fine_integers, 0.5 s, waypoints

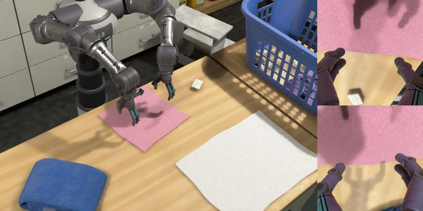R 461 -114 69, 0 1 -100, 99 17 0, 62, tips 0 -37 96, 8 36 97, -8 36 97. L 432 66 68, -1 0 -100, -98 -17 1, 61, tips 0 37 96, 8 -36 97, -8 -36 97. Camera 1234 -649 1076, -53 46 -71, 61 79 5
46069,-11356,6893,-20224,-24007,-81,6172,0,-3729,9574,760,3573,9678,-760,3573,9679,43207,6561,6812,24022,-20175,-51,6123,0,3682,9637,760,-3571,9704,-760,-3571,9704

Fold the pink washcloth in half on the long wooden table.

46006,-11538,1733,-20327,-23916,-78,6201,0,-3785,9600,760,3601,9676,-760,3601,9676,43285,6572,1733,23950,-20270,-49,6144,0,3700,9633,760,-3567,9679,-760,-3567,9679
